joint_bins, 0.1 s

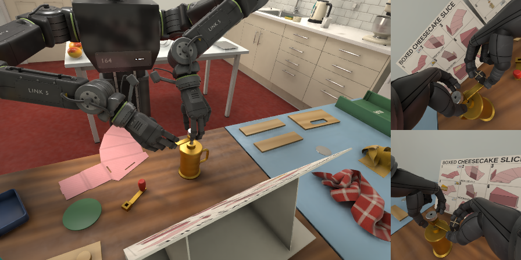R joints 84 32 -94 101 71 -29 74, 523 70 958, -23 67 -71, 94 33 0, 23, tips 13 22 105, 20 57 105, 5 57 105, -8 34 56, -18 33 51. L joints 124 34 -130 119 66 -61 99, 513 129 960, -2 1 -100, -99 -14 2, 34, tips 12 -16 105, 20 -62 106, 6 -63 105, -8 -34 51, -18 -34 46. Torso joints 680. Base. Camera 957 -38 1316, -74 30 -59, 33 94 7

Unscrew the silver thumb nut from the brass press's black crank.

128 128 128 128 128 128 128 71 128 128 128 128 128 128 128 128 128 128 128 128 128 128 128 122 138 132 122 149 148 69 110 128 128 128 128 128 128 128 128 128 128 128 128 128 128 128 128 128 128 128
